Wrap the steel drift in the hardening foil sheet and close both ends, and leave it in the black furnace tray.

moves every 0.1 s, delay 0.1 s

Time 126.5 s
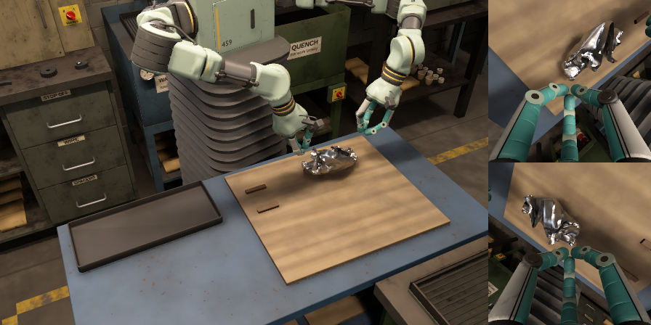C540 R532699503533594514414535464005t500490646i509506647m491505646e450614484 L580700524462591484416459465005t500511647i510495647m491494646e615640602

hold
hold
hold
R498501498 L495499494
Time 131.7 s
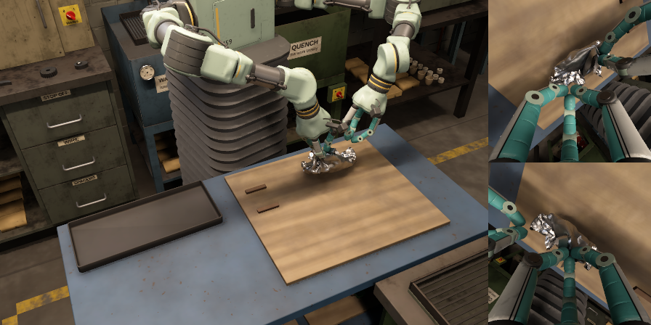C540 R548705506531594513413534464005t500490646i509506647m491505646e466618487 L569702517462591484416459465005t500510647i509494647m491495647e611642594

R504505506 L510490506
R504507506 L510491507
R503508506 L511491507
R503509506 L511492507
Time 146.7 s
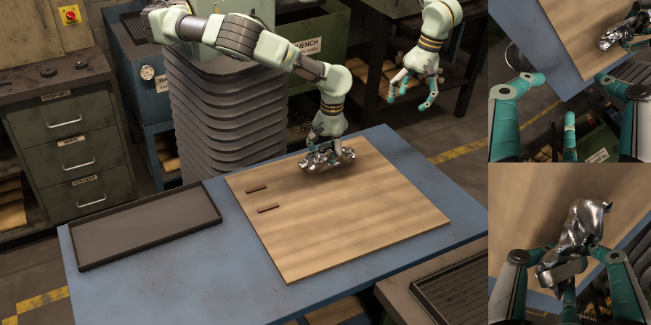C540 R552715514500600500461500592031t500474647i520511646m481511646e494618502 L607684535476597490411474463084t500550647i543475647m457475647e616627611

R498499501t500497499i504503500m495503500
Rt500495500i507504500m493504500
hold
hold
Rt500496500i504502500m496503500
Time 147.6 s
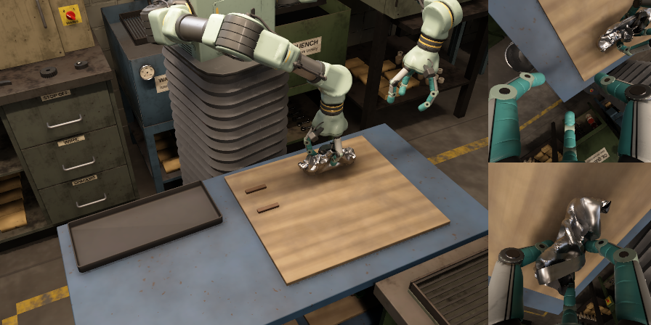C540 R552715514500600500461500592053t500465647i530517646m470517646e494618502 L607684535476597490411474463084t500550647i543475647m457475647e616627611

Rt500495500i504502500m495503500
R498499501
hold
Rt500496500i504502500m497502500
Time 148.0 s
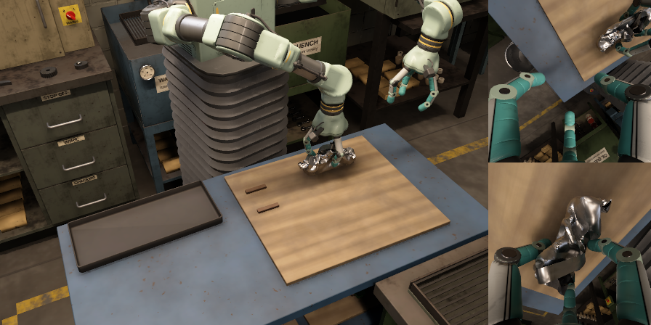C540 R552715514500600500461500592063t500460647i534519646m466520646e494618502 L607684535476597490411474463084t500550647i543475647m457475647e616627611

R498498501t500495500i505503500m495502500
Rm496502500
hold
Rt500496500i503502500m497502500
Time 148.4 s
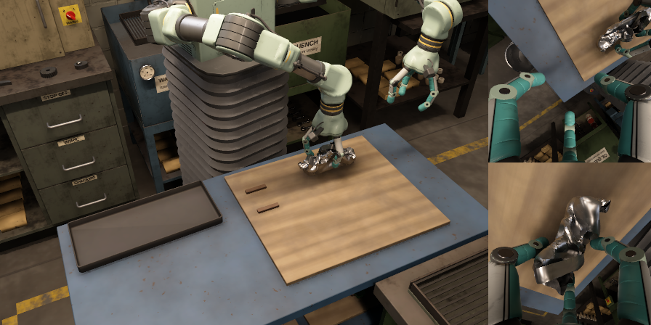C540 R552715514500600500461500592072t500456647i538522646m462522646e494618502 L607684535476597490411474463084t500550647i543475647m457475647e616627611

Rt500495500i505503500m495503500
hold
hold
Rt500499500
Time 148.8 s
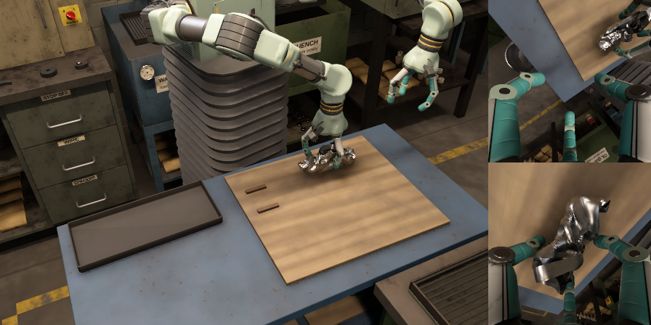C540 R552715514500600500461500592083t500451647i543525646m457525646e494618502 L607684535476597490411474463084t500550647i543475647m457475647e616627611

R498500501
R498502501
R498506501
R498508500
R498511500
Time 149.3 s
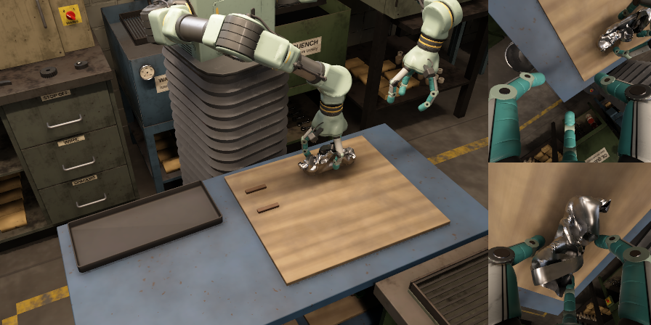C540 R552716515500600500461500592084t500450647i543525646m457525646e494618502 L607684535476597490411474463084t500550647i543475647m457475647e616627611

R498512500
R499513501
R499512501
R499510500
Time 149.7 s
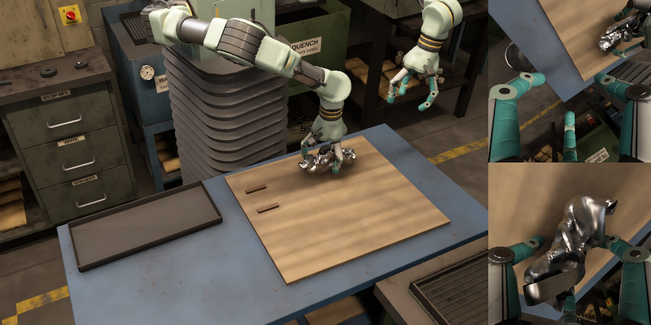C540 R552720515500600500461500592084t500450647i543525646m457525646e495621502 L607684535476597490411474463084t500550647i543475647m457475647e616627611

R499507500
hold
hold
hold
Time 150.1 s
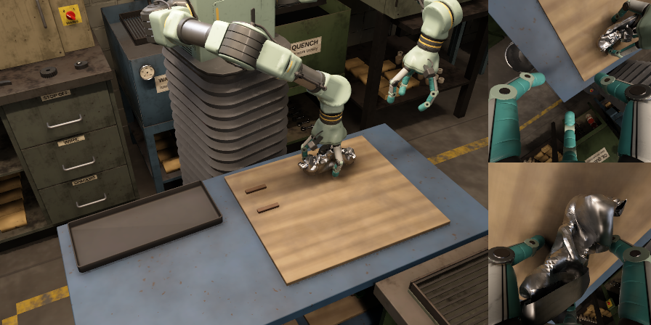C540 R552723514500600500461500592084t500450647i544525646m457525646e495623502 L607684535476597490411474463084t500550647i543475647m457475647e616627611

Rt500502500i497498500m503498500
Rt500511499i487492499m513492499
Rt500520497i475486495m525486495
Rt500524494i471484491m529484491
Rt500496501i505503502m495503502
R498499500t500489503i516509505m484509505
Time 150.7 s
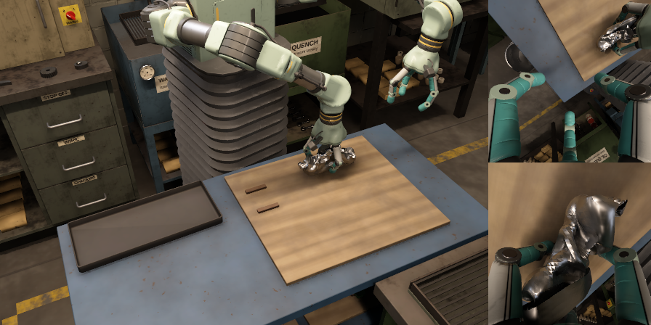C540 R552723514500600500461500592039t500468644i522513642m478513642e495624502 L607684535476597490411474463084t500550647i543475647m457475647e616627611

Rt500488502i520510504m481509504
Rt500495501i510505501m490505501
Rt500499500i507503500
Rt500501500m496502501
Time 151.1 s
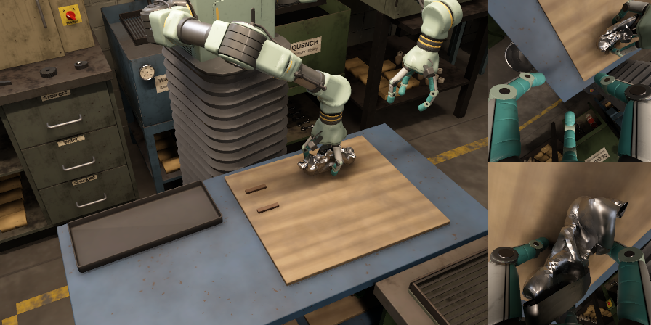C540 R552723514500600499461500592070t500456647i537522647m463521646e495623502 L607684535476597490411474463084t500550647i543475647m457475647e616627611

Ri500499500m500500501
Rt500508498i489494498m510494498
Rt500518496i476487494m522487494
R498500500500500500500t500527491i466481486m533481485
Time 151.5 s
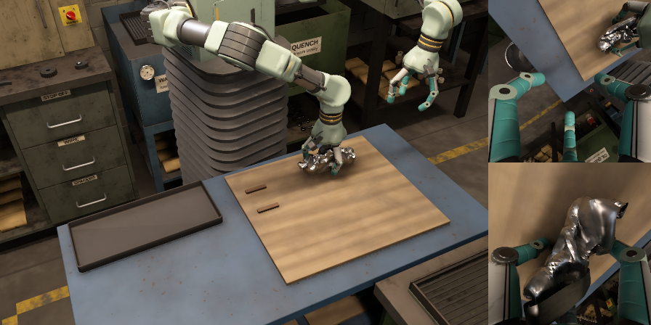C540 R552723514500600500461500592060t500462646i533519646m467519646e495624502 L607684535476597490411474463084t500550647i543475647m457475647e616627611

Rt500496502i505503502m495503502
Rt500491502i516507505m484507505
Rt500490503i521508506m479508506
Rt500493502i509504502m490504502
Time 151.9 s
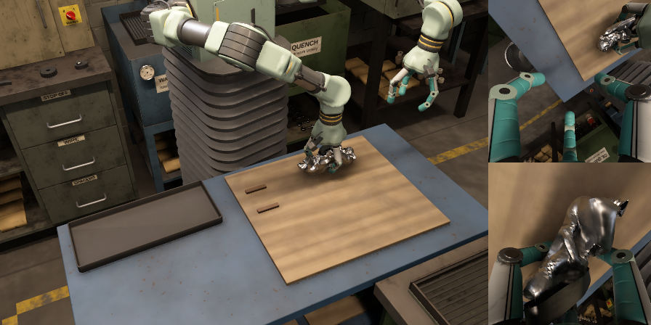C540 R552723514500600500461500592055t500463646i530518646m470517646e495624502 L607684535476597490411474463084t500550647i543475647m457475647e616627611

Rt500499500i505502501m495503501
Rt500502499
Rt500506499i497499500m502499500
R498501500t500504499i495497499m505497499
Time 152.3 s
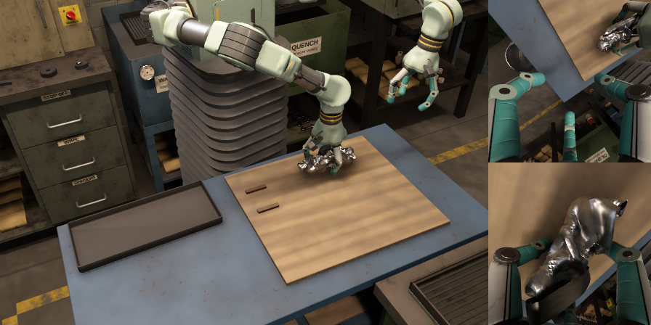C540 R552723514500600500461500592064t500461647i535520647m465520647e495624502 L607684535476597490411474463084t500550647i543475647m457475647e616627611

Rt500512497i483491495m517491495
Rt500521493i472484488m528484488
Rt500522493i474485488m526485488
Rt500495502i511504504m489505504
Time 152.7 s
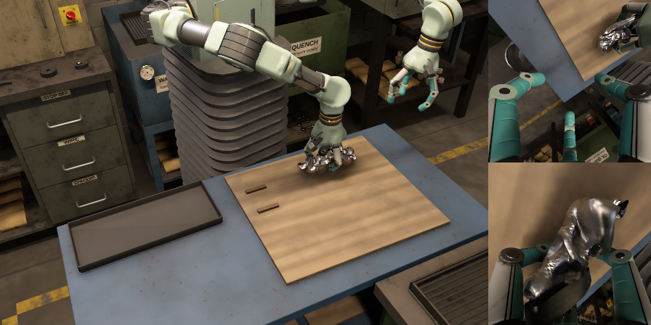C540 R552723514500600500461500592032t500470645i517513642m483513642e495624502 L607684535476597490411474463084t500550647i543475647m457475647e616627611

Rt500494503i519507507m481507507
Rt500493502i522508506m479507506
Rt500494502i514505503
Rt500499500i510503501m492502501
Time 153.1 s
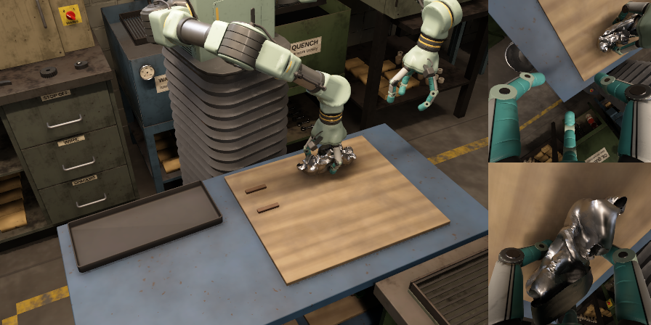C540 R552723514500600500461500592055t500464647i530518647m469518647e495623502 L607684535476597490411474463084t500550647i543475647m457475647e616627611

Rt500502500
Rt500502499
Rt500505499i498499500m502499500
Ri495498500m505498500
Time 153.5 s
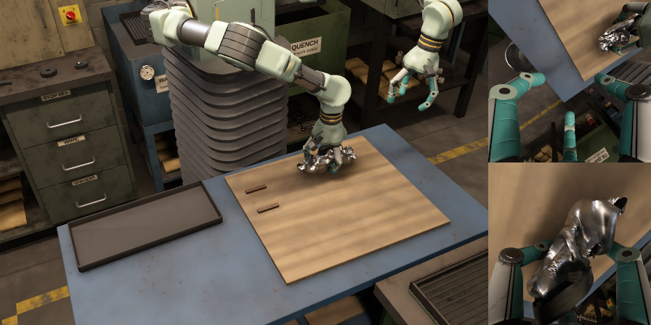C540 R552723514500600500461500592060t500465647i535519647m466519647e495624502 L607684535476597490411474463084t500550647i543475647m457475647e616627611

R498501501i494498499
Ri494498499m506497499
Ri495497499
Rt500503499i497498499m505497498
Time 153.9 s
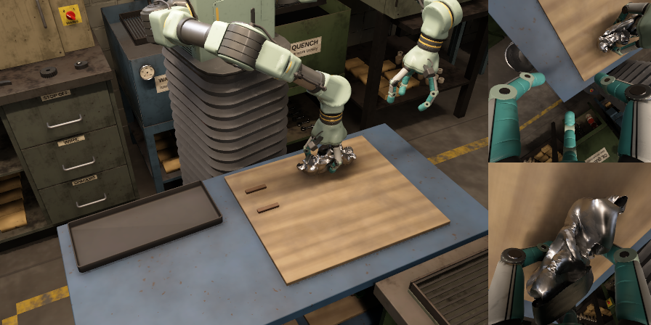C540 R552723514500600500461500592051t500468646i530517646m470517647e495624502 L607684535476597490411474463084t500550647i543475647m457475647e616627611

Rt500509498i490494497m511494497
Rt500514496i484491494m517490494
Rt500516495i483490493m517490493
Rt500526489i476484486m526483485
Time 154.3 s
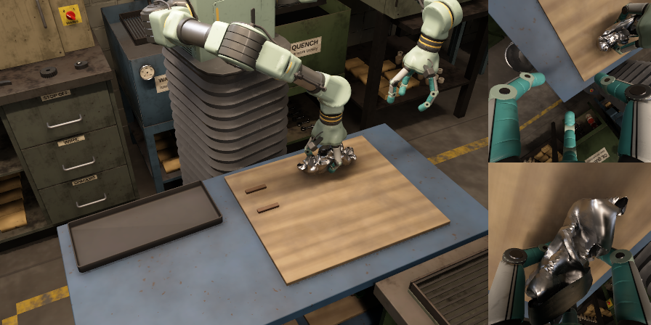C540 R552723514500600500461500592037t500471646i520514644m479514645e495624502 L607684535476597490411474463084t500550647i543475647m457475647e616627611

Rt500529487i476483485m525483484
hold
Rt500530486m515484488
hold
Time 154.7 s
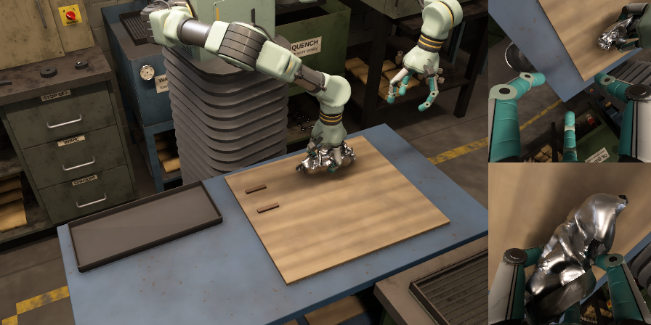C540 R552723514500600499461501592022t500471646i507512640m494513640e495624502 L607684535476597490411474463084t500550647i543475647m457475647e616627611

Ri488484490m512484490
hold
Rt500530486
Rt500531486
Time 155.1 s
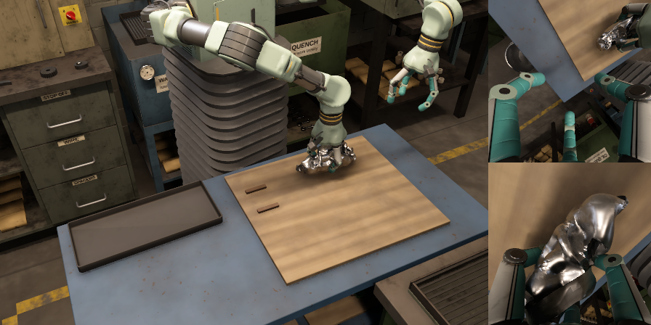C540 R552723514500600499461501592021t500471646i506512640m494513640e495623502 L607684535476597490411474463084t500550647i543475647m457475647e616627611

Ri488484489m512484489
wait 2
R498497501
R498496501m513483489
R498493501
R498491501
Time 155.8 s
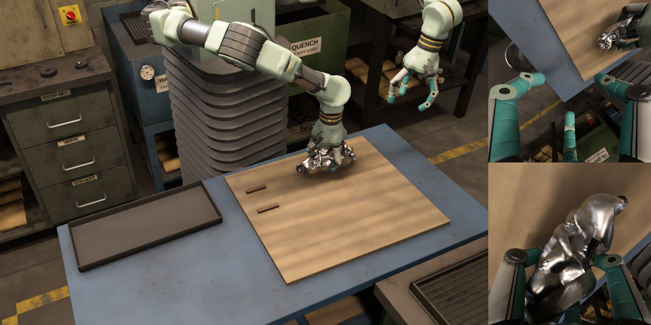C540 R552723514500600499461501592021t500472647i506512640m494513640e495623502 L607684535476597490411474463084t500550647i543475647m457475647e616627611

R498489501t500532485i487484489
R499488500
R499488500
R499488500t500532485i486483488m513482488
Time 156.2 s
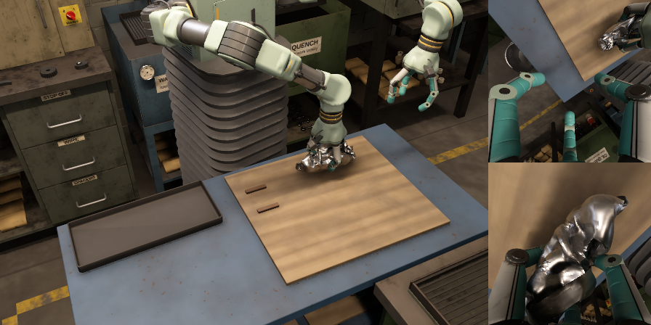C540 R552721514500600500461500592021t500472647i506513640m495513640e495622502 L607684535476597490411474463084t500550647i543475647m457475647e616626611

R499486500
R499486500m514482488
R499486501t500533484i486482488
R499488501
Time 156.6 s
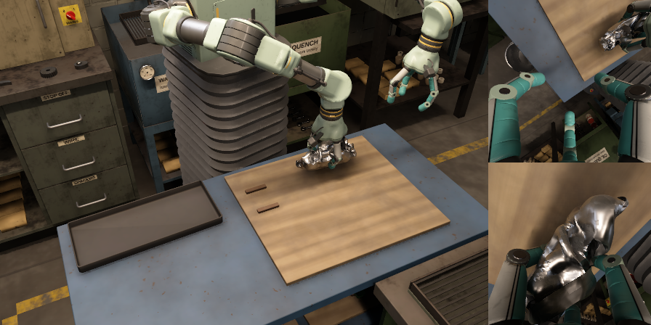C540 R552719514500600500461500592021t500472647i506513640m495513640e494621502 L607684535476597490411474463084t500550647i543475647m457475647e616626611

Ri486482487m514481487
Ri485482487m515481487
hold
hold
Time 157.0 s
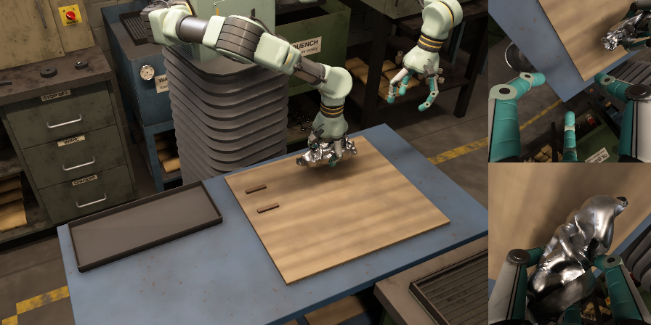C540 R552717514500600500461500592021t500472648i506513641m495513641e494619502 L607684535476597490411474463084t500550647i543475647m457475647e616626611

R497494500t500534483m515481486
R496491500
R495489500
R494489499 L498498501
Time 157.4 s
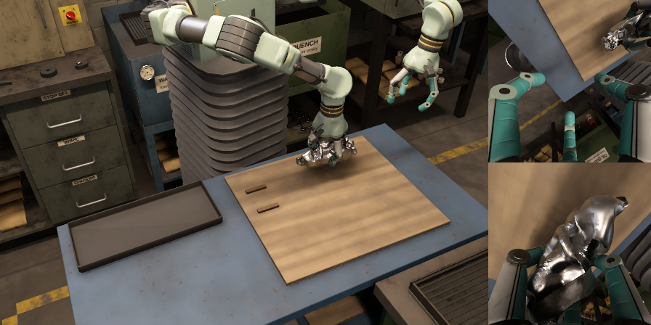C540 R552716514500600500461500592021t500472648i506513641m495513641e494619502 L607684535476597490411474463084t500550647i543475647m457475647e616627611

R492489498
R489489497i485481486e494493497
R487488496
R485489495
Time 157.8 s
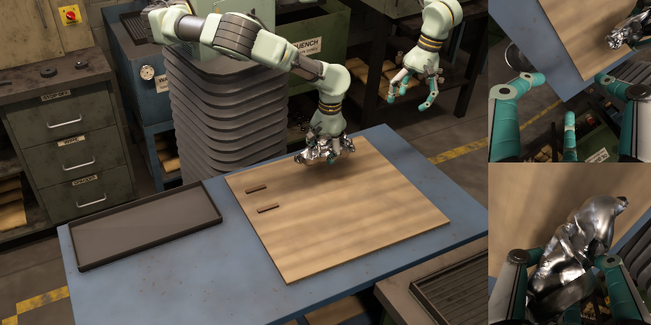C540 R551714513500600500461500592021t500472648i506513641m495513641e492617501 L607684535476597490411474463084t500550647i543475647m457475647e616626611

R483489494
R481490493
R479490492
R477490492
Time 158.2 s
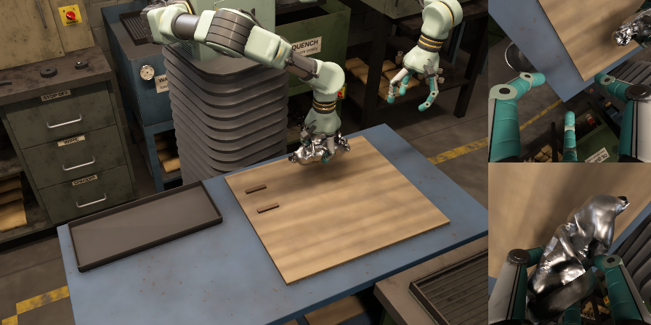C540 R546712511500600500461500592021t500472648i506513641m495513641e488614499 L607684535476597490411474463084t500550647i543475647m457475647e616626611

R475491491
R473492491
R471494490
R470494490
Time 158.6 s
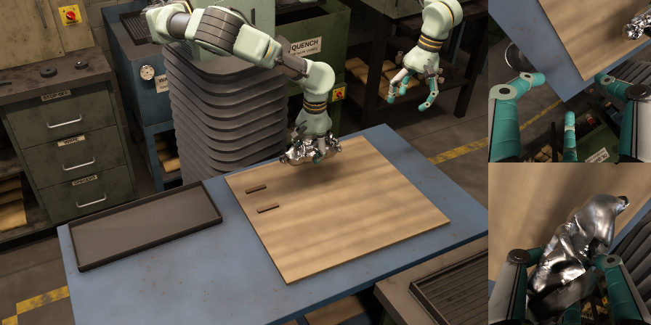C540 R540710509500600500461500592021t500472648i506513641m495513641e482611496 L607684535476597490411474463084t500550647i543475647m457475647e616626611

R468495489
R467495488e469502485
R465496487500499500500
R464497487
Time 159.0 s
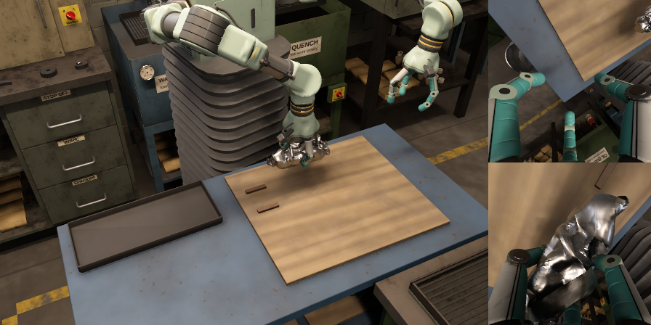C540 R529709505500600500461500592021t500472648i506513641m495513641e471610491 L607684535476597490411474463084t500550647i543475647m457475647e616627611

R462497486e463508484
R461497486
R460498485e458511484
R460498485e456513486
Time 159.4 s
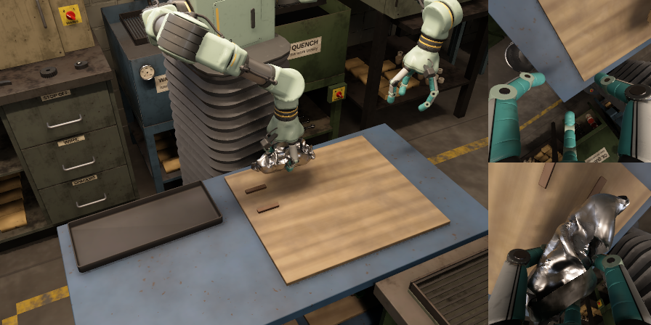C540 R520709501500600500461500592021t500472648i506513641m495513641e463611488 L607684535476597490411474463084t500550647i543475647m457475647e616626611

R459498484
R459498484e453513490
R457497484
R456497484e452512494
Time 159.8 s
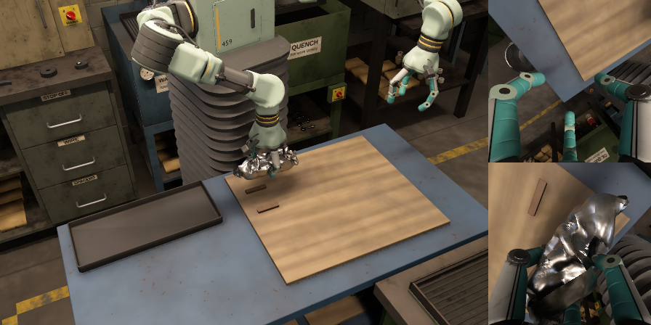C540 R508710496500600500461500592021t500472648i506513641m495513641e449614484 L607684535476597490411474463084t500550647i543475647m457475647e616627611

R455497484e450514495
R456497484499499500500
R456497484e451514500
R457496484e451515503
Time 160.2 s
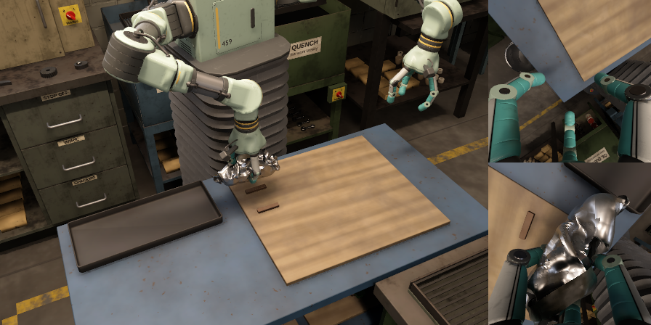C540 R495710491500600500461500592021t500472648i506513641m495513641e433618482 L607684535476597490411474463084t500550647i543475647m457475647e616626611

R457496484
R457496484e452515507
R457497484
R457497485
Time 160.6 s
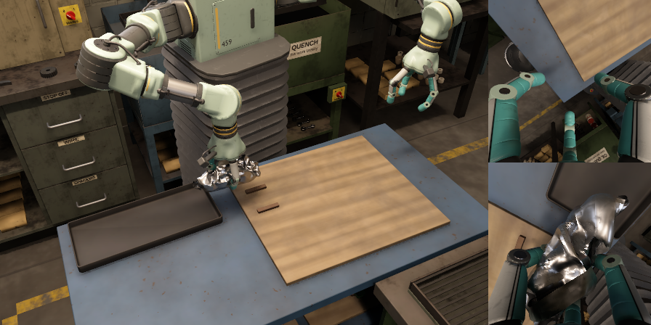C540 R482710485500600500460500592021t500472648i506513641m495513641e418622483 L607684534476597490411474463084t500550647i543475647m457475647e616627611

R457497484e459512512
R458497484500500500500
R459496484e460515515
R460496485
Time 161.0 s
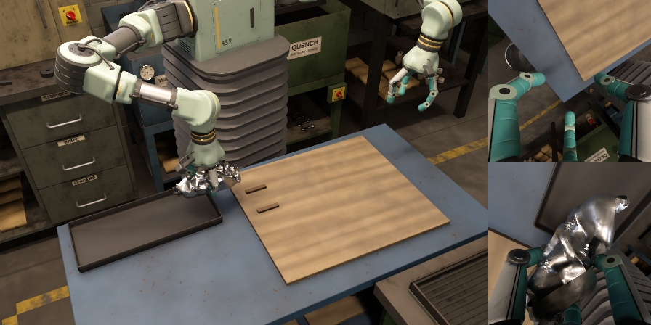C540 R469710480500600500460500592021t500472648i506513641m495513641e404625487 L607684534476597490411474463084t500550647i543475647m457475647e616626611

R461496486
R462496487500499500500
R464495487e473510515
R466496488
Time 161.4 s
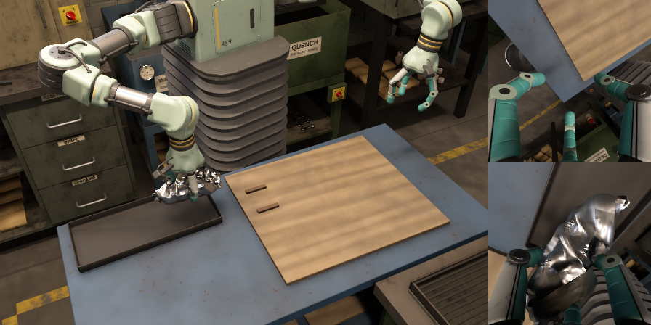C540 R457710475500600500460500591021t500473648i506513641m495513641e392629492 L607684534476597490411474463084t500550647i543475647m457475647e616627611

R468496489
R469497490
R471497490
R472498491
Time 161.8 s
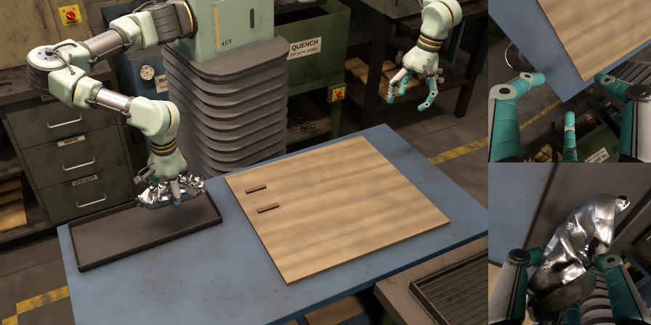C540 R447710471500600500459500591021t500472648i506513641m495513641e384632497 L607684534476597490411474463084t500550647i543475647m457475647e616627611

R474499491
R475500491499500500500
R478501493
R480502494
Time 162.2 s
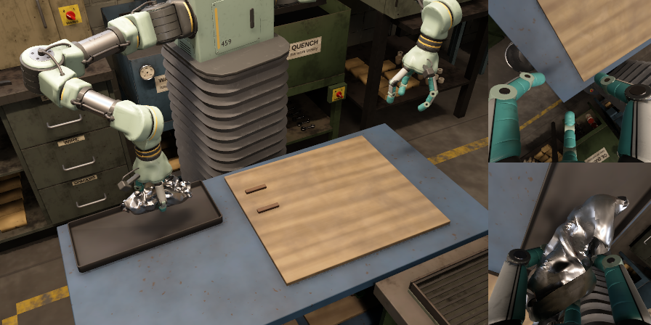C540 R439711468500600500459500591021t500472648i506513641m495513641e379634501 L607684534476597490411474463084t500550647i543475647m457475647e616627611

R482503495
R483504496
R486504496
R488503496
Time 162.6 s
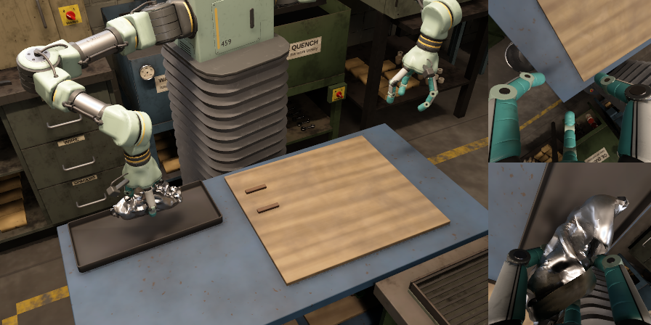C540 R432713465500600500459500591021t500472648i506513641m495513641e375636504 L607684534476597490411474463084t500550647i543475647m457475647e616627611

R491503497
R493503498
R495503500
R497503501
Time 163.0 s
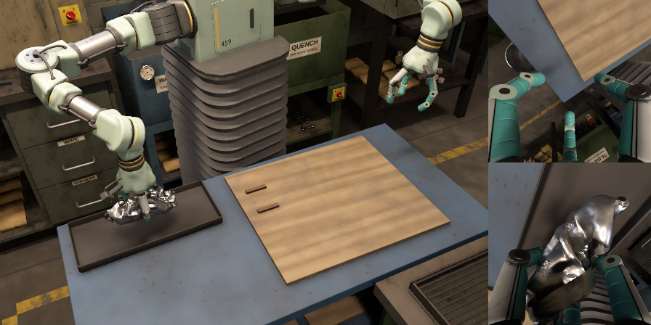C540 R429716464500600500459500591021t500472648i506513641m495513641e374636504 L607684534476597490411474463084t500550647i543475647m457475647e616627611

hold
hold
hold
hold
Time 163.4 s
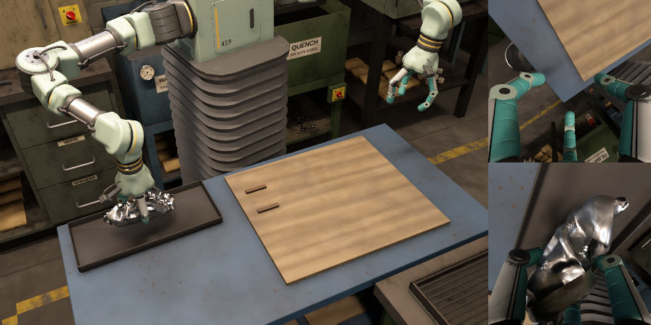C540 R429717464500600500459500591021t500473648i506513641m495513641e374637504 L607684534476597490411474463084t500550647i543475647m457475647e616627611

hold
hold
R501496502
R502495502
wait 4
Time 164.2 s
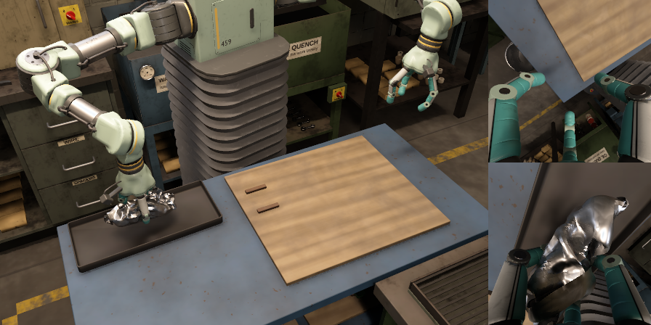C540 R429717464500600500459500591021t500473648i506513641m495513641e375637504 L607684534476597490411474463084t500550647i543475647m457475647e616627611

R501499502
R501502501
R500505501
R500506501
R500506501
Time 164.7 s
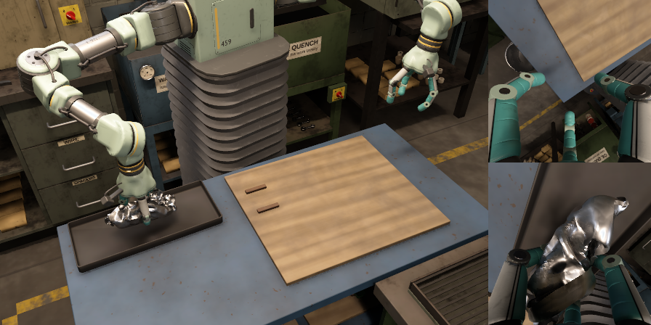C540 R429719464500600500459500591021t500472648i506513641m495513641e375637504 L607684534476597490411474463084t500550647i543475647m457475647e616627611

R500505502
R500504502
R500503502
R500503502
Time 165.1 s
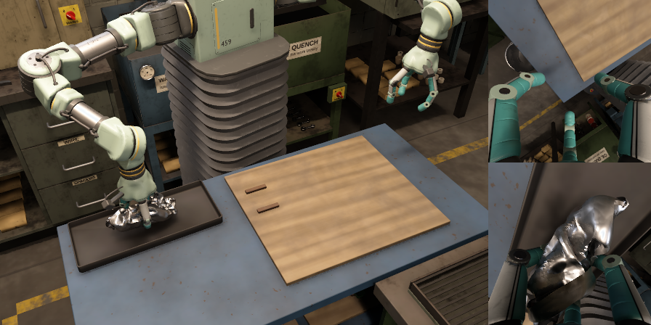C540 R429722464500600500459500591021t500472648i506513641m495513641e376637503 L607684534476597490411474463084t500550647i543475647m457475647e616627611

R500502502
R500501501
R500500501
R500500501
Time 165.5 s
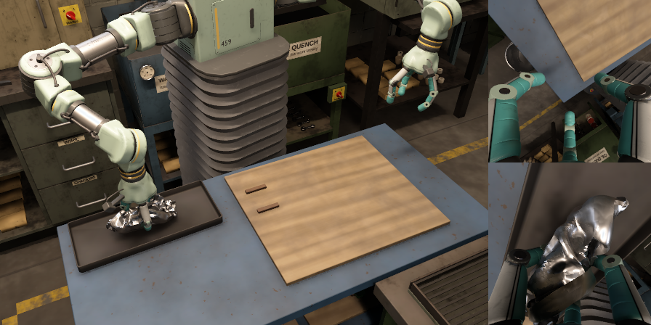C540 R429724464500600500459500591021t500473648i506513641m495513641e376638503 L607684534476597490411474463084t500550647i543475647m457475647e616627611

R501500502
hold
hold
hold
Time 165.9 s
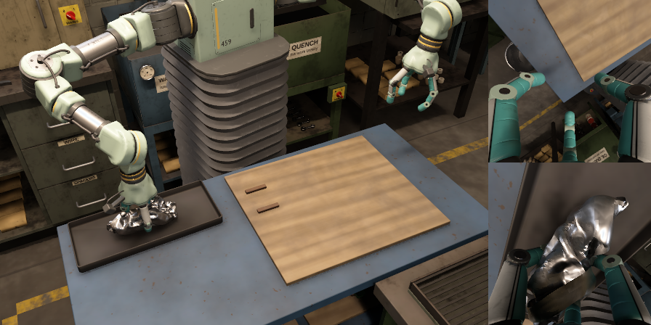C540 R429724464500600500459500591021t500473648i506513641m495513641e376638503 L607684534476597490411474463084t500550647i543475647m457475647e616627611

hold
R500499501t500532484i484483486m515483486
Rt500525488i491488492m508487492
Rt500508496i507497501m493496501
Rt500496499i520504505m480504505
Rt500494499i523505505m476505505
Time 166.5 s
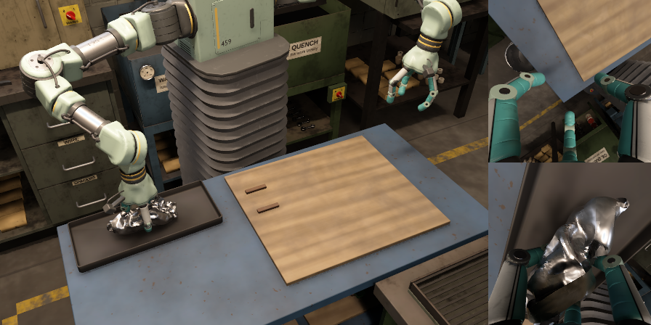C540 R429725464500600500459501591023t500473647i506514641m495515641e376638503 L607684534476597490411474463084t500550647i543475647m457475647e616627611

Rt500494499i521504504m478504504
Rt500497500i516501502m487500502
Ri506499501m497498501
Rt500498501i502500500m499500500
